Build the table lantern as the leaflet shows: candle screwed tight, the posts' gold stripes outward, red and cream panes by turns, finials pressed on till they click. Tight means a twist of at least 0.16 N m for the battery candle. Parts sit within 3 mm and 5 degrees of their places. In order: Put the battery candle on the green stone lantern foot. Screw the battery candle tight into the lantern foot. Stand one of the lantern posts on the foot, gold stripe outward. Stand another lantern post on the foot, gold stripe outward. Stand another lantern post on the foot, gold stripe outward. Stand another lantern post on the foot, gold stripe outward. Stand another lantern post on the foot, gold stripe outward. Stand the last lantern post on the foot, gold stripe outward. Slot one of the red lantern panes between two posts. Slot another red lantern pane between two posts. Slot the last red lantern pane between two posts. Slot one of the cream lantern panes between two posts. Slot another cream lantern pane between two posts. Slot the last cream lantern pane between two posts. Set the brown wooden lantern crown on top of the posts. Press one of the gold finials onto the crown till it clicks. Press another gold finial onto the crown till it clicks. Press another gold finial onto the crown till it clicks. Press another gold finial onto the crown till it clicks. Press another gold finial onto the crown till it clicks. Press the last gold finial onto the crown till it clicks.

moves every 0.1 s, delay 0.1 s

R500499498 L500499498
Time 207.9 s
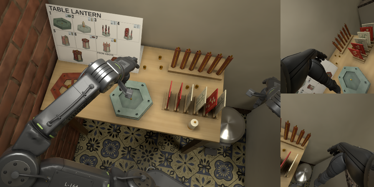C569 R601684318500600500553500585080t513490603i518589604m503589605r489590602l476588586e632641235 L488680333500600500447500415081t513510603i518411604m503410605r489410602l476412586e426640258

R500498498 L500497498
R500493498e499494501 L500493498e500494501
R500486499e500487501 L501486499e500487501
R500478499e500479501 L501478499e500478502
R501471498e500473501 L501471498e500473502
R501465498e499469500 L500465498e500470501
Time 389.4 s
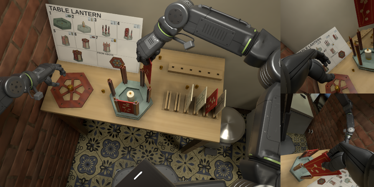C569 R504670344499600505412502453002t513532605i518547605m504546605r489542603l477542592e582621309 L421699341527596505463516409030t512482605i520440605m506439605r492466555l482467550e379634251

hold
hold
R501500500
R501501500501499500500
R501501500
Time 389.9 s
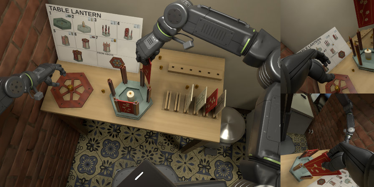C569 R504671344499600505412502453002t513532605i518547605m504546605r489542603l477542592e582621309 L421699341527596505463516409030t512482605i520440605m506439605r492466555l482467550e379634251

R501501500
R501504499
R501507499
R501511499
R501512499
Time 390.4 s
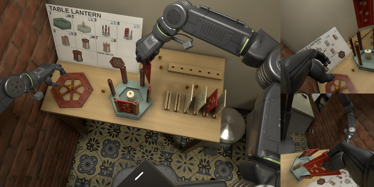C569 R504672344499600506412502452002t513532605i518547605m504546605r489542603l477542592e581622309 L421699341527596505463516409030t512482605i520440605m506439605r492466555l482467550e379634251

R502512499
R502510499
R502507499
R501505498
Re497499501
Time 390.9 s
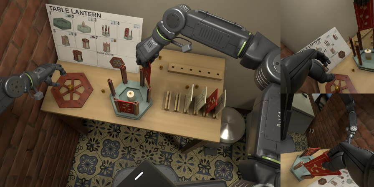C569 R504676345499600506412502452002t513532605i518547605m504546605r489542603l477542592e581624310 L421699341527596505463516409030t512482605i520440605m506439605r492466555l482467550e379634251

hold
hold
hold
R502499499
hold
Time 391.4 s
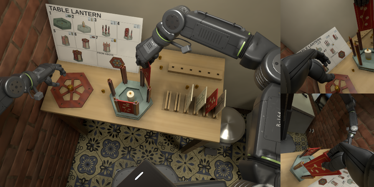C569 R504677344500600506412503452002t513532605i518547605m504546605r489542603l477542592e581624310 L421699341527596505463516409030t512482605i520440605m506439605r492466555l482467550e379634251

hold
hold
R501499498500501500500
R502499498
R502500498
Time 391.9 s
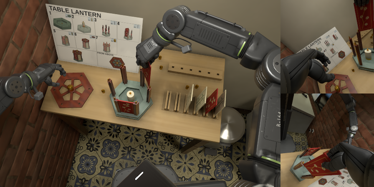C569 R504677344500600506412503453002t513532605i518547605m504546605r489542603l477542592e581624309 L421699341527596505463516409030t512482605i520440605m506439605r492466555l482467550e379634251

R502501498
R502502499
R501502499
R501503499
hold
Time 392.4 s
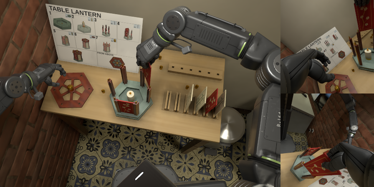C569 R504678344500600506412503453002t513532605i518547605m504546605r489542603l477542592e582624309 L421699341527596505463516409030t512482605i520440605m506439605r492466555l482467550e379634251

R501502498
hold
hold
hold
R502501499
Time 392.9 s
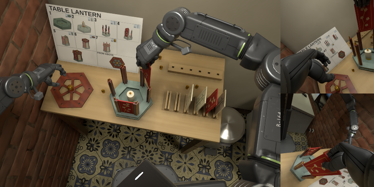C569 R504678344500600506412503453002t513532605i518547605m504546605r489542603l477542592e582625309 L421699341527596505463516409030t512482605i520440605m506439605r492466555l482467550e379634251

R502504499
R502508499
R502513498
R501519498
R501525498
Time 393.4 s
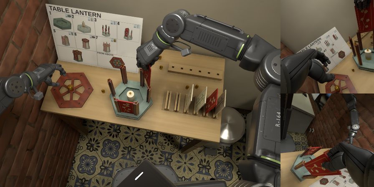C569 R505682344500600506412503453002t513532605i518547605m504546605r489542603l477542592e582627310 L421699341527596505463516409030t512482605i520440605m506439605r492466555l482467550e379634251

R501532498e495516502
R501538498e494518502
R502543498e493521502
R501546499e492525501
R502549499e492527500
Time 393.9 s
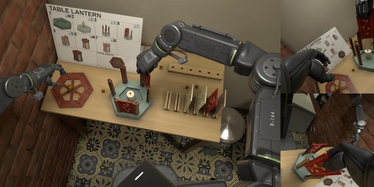C569 R505697344500600506412503453002t513532605i518547605m504546605r489542603l477542592e580634310 L421699341527596505463516409030t512482605i520440605m506439605r492466555l482467550e379634251

R501549499e491528499
R501547499e491528498
R501544499e490526498
R501537498e491522498
R501529498e491517499
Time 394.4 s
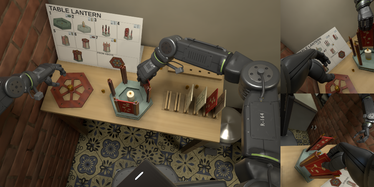C569 R504715344500600506412502453002t513532605i518547605m504546605r489542603l477542592e576644310 L421699341527596505463516409030t512482605i520440605m506439605r492466555l482467550e379634251

R502519499
R501512499t499502499i500499500
R501506499t500501500
Rt500499500i500501500r500501500l500501500
Rt500498500m500502500r500502500l500502500
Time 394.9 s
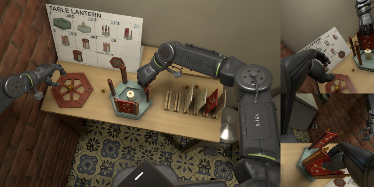C569 R504720344500600506412503453002t513531605i518547606m504546605r489542603l477543592e575647310 L421699341527596505463516409030t512482605i520440605m506439605r492466555l482467550e379634251

Rt500498500i500502500m500503500r500503500l500503500
Rt500497500i500503500m500504500r500503500l500503500
Rt500494500i500506500m500506500r500509500l500507500
Rt500491500i500509500m500509501r500514500l500514500
Ri500507500r501511500
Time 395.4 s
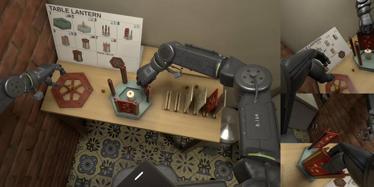C569 R504720344500600506412503453015t513525605i518554605m503553605r489552603l477551592e575647310 L421699341527596505463516409030t512482605i520440605m506439605r492466555l482467550e379634251

hold
Rl500503500
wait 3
R501493499
R501486499
R502475499
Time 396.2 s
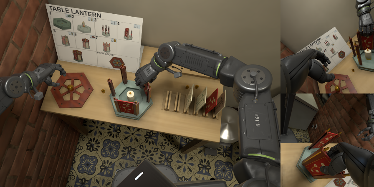C569 R504720344500600506412503453024t513521605i518558605m503557606r490558603l477559592e576646310 L421699341527596505463516409030t512482605i520440605m506439605r492466555l482467550e379634251

R504466498500502500500
R511461497499504500500
R522460497499508500500e527474496
R537466494498513501500e542475488
R552473492498517501500e552478481
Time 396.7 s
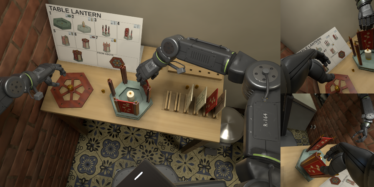C569 R508707344500600506410503457024t513521605i518558605m503557606r490558603l477559592e584638308 L421699341527596505463516409030t512482605i520440605m506439605r492466555l482467550e379634251

R564483488497519501500e560485472
R571492484497519500500e562490465
R575500481497518500500e561494459
R576504479498517500500e558498454
R576507478498516501500e554500450
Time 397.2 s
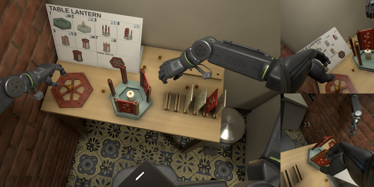C569 R532702339500600503402501480024t513521605i518558605m503557606r490558603l477559592e608633295 L421699341527596505463516409030t512482605i520440605m506439605r492466555l482467550e379634252

R576509478498515500500e548501449
R576511478498515500500e542502448
R574513479498514500500e536503449
R567515481498513500500e528503455
R557517484499511500500
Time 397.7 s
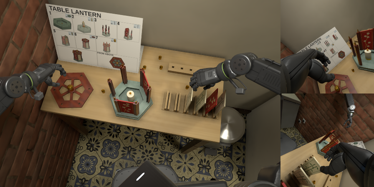C569 R561706330500600501400500501024t513521605i518558605m503557606r490558603l477559592e624634274 L421699341527596505463516409030t512482605i520440605m506439605r492466555l482467550e379634252

R541516489499508500500
R527514492
R514509496
R507505498
hold
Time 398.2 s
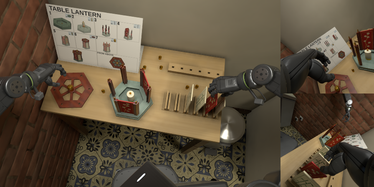C569 R574711327499600500400499509024t513521605i518558605m503557606r490558603l477559592e628635268 L421699341527596505463516409030t512482605i520440605m506439605r492466555l482467550e379634252

hold
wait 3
R499499499
R498499499
hold
hold
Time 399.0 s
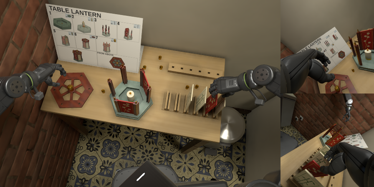C569 R575711327500600500400500509024t513521605i518558605m503557606r490558603l477559592e628635268 L421699341527596505463516409030t512482605i520440605m506439605r492466555l482467550e379634252

hold
hold
R500505499500501500500
R501511498
R501521498
R501528498500501500500
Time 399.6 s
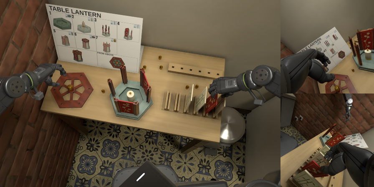C569 R574713327500600500400500510024t513521605i518558605m503557606r490558603l477559592e627636268 L421699341527596505463516409030t512482605i520440605m506439605r492466555l482467550e379634252

R501532498
R500531498
R500525499
R500518499
R500510499
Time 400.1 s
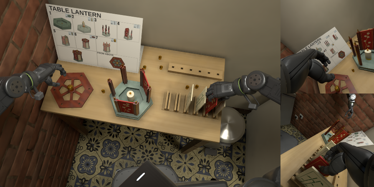C569 R575724326499600500401499511024t513521605i518558605m503557606r490558603l477559592e625639271 L421699341527596505463516409030t512482605i520440605m506439605r492466555l482467550e379634252

hold
hold
Rt500505500i500497500m500496500r500496500l500497500
R500500499t500507500i500495500m500494500r500494500l500495500
Rt500507500i500495500r500494500l500495500
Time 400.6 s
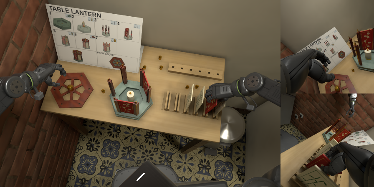C569 R575726326500600500401500511020t513523605i518556605m504556606r490556603l477558592e625640272 L421699341527596505463516409030t512482605i520440605m506439605r492466555l482467550e379634252

Rt500506500i500495500m500494500r500494499l500494500
Rt500506500i500495500m500494500r500494499l500494500
Rt500506500i500495500m500494500r500494500l500494500
Rt500506500i500494500m500494500l500494500
Rt500506500i500494500m500495500r500495500l500494500
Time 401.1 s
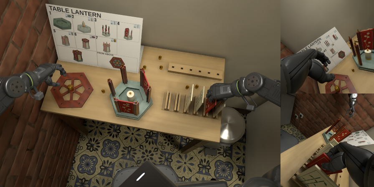C569 R574726326500600500401500511003t513532605i518548606m503547606r490546602l476549592e625640272 L421699341527596505463516409030t512482605i520440605m506439605r492466555l482467550e379634252

Rt500502499i500494500m500499499
Rt500505498i500498499m500498498r500495500l501495500
Rr500499500
R500497499
R500494499m500499500r500499499
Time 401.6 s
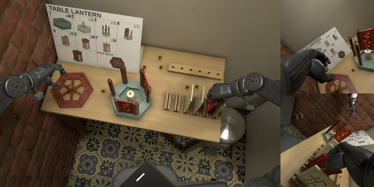C569 R574726326500600500401500511001t513532605i518546606m503545605r490543603l477542592e625640272 L421699341527596505463516409030t512482605i520440605m506439605r492466555l482467550e379634252

R500489499
R500485499
R500482499
R500481499e503490497
R500483499
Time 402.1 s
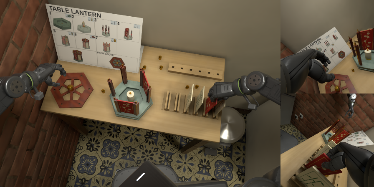C569 R574722326500600500401500511001t513532605i518546606m503545606r489543603l477541592e626638270 L421699341527596505463516409030t512482605i520440605m506439605r492466555l482467550e379634252

R500487499
R500491498
hold
hold
R500499499
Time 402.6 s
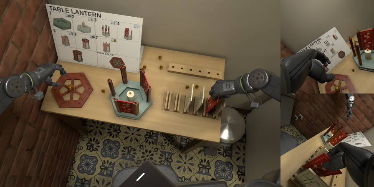C569 R575718326500600500401500511001t513532605i518547606m503545606r489542602l477541592e627636269 L421699341527596505463516409030t512482605i520440605m506439605r492466555l482467550e379634252

hold
hold
R500490499500501500500
R499479499
R499462498501502500500
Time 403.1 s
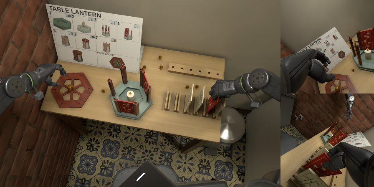C569 R574717326500600500401500511001t513532605i518547606m503545606r489542602l477541592e627636269 L421699341527596505463516409030t512482605i520440605m506439605r492466555l482467550e379634252

R498448497501503500500
R497435497501504500500
R495428497500505500500
R489430499500506500500
R480436501500506500500
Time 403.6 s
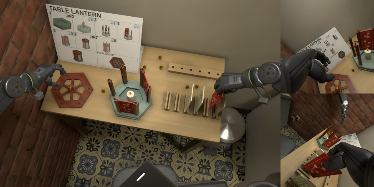C569 R573695326500600501401500516001t513532605i518547606m503545606r489542602l477541592e630631261 L421699341527596505463516409030t512482605i520440605m506439605r492466555l482467550e379634252

R466448505500507500500
R452460508500507500500e489486526
R439471511500508500500e483485538
R430479513500508500500e476481547
R426483514500508500500e470483552
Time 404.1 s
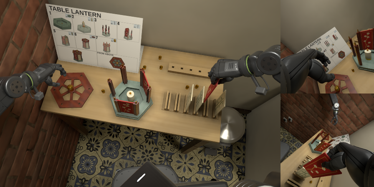C569 R558678329501600501403500525001t513532605i518547606m503545606r489542602l477541592e627626270 L421699341527596505463516409030t512482605i520440605m506439605r492466555l482467550e379634252

R424484514501508500500e464483554
R423484514501508501500e459481553
R423485514501508501500e453480552
R423485514501508501500e447480550
R423485514501508501500e441480547
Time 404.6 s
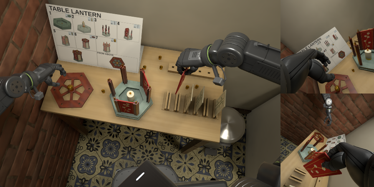C569 R529672336501600501406501535001t513532605i518547606m503545606r489542602l477541592e611619291 L421699341527596505463516409030t512482605i520440605m506439605r492466555l482467550e379634252

R423486514501508501500e437482543
R423488515501508501500e434483538
R423491516501508501500e430486534
R423494518501507500500
R425497518502506500500
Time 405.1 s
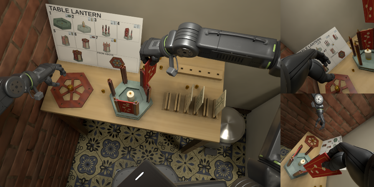C569 R500668343502600501411501545001t513532605i518547606m503545606r489542602l477541592e586612306 L421699341527596505463516409030t512482605i520440605m506439605r492466555l482467550e379634252

R428500519502505500500
R437504516502504501500
R449507513501504501500e444507509
R465508509
R480508505
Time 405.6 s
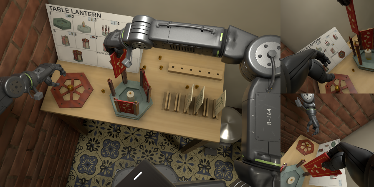C569 R474668350502600501414501550001t513532605i518547606m503545606r489542602l477541592e563613312 L421699341527596505463516409030t512482605i520440605m506439605r492466555l482467550e379634252

hold
hold
hold
hold
R501500499501500500500
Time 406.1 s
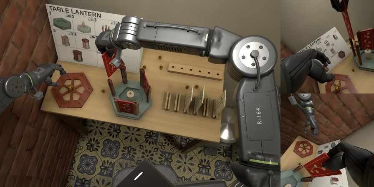C569 R471670351502600502414501551001t513532605i518547606m503545606r489542602l477541592e560614312 L421699341527596505463516409030t512482605i520440605m506439605r492466555l482467550e379634252

R501500499
hold
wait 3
R502499498
R503499498
hold
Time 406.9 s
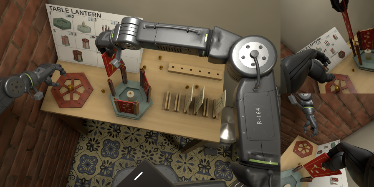C569 R471670351502600503414500551001t513532605i518547606m503545606r489542602l477541592e560614312 L421699341527596505463516409030t512482605i520440605m506439605r492466555l482467550e379634252

hold
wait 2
R501500499
R501500500
hold
R501501500
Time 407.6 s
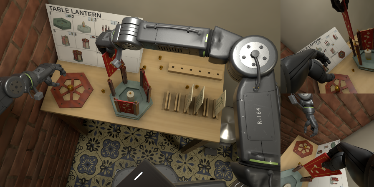C569 R471671351502600503414500551001t513532605i518547606m503545606r489542602l477541592e560614312 L421699341527596505463516409030t512482605i520440605m506439605r492466555l482467550e379634252

R501504499
R501507499
R502510499
R502512499
R502511499
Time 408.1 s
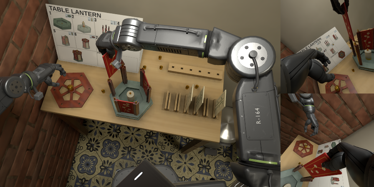C569 R471674351502600502414500551001t513532605i518547606m503545606r489542602l477541592e560616312 L421699341527596505463516409030t512482605i520440605m506439605r492466555l482467550e379634252

R501510499
R501507498
R501505498
hold
hold
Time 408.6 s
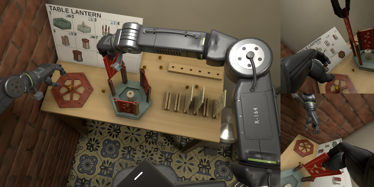C569 R471677351502600502414500551001t513532605i518547606m503545606r489542602l477541592e560618313 L421699341527596505463516409030t512482605i520440605m506439605r492466555l482467550e379634252

hold
hold
R502499499500499500500
R502500499
hold
R502501499
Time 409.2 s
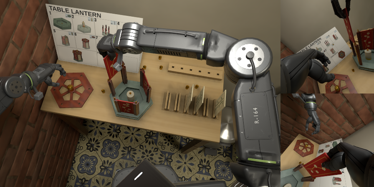C569 R471677351502600502414500550001t513532605i518547606m503545606r489542602l477541592e560618313 L421699341527596505463516409030t512482605i520440605m506439605r492466555l482467550e379634252

R502502499
R502503499
R501503499
R501503499
hold
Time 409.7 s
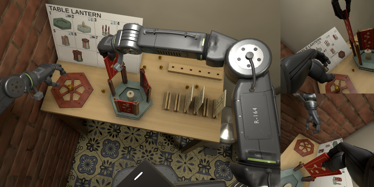C569 R471678351502600502414500550001t513532605i518547606m503545606r489542602l477541592e560619313 L421699341527596505463516409030t512482605i520440605m506439605r492466555l482467550e379634252

hold
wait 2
R501501498
R501503498
R501508497
R501513497
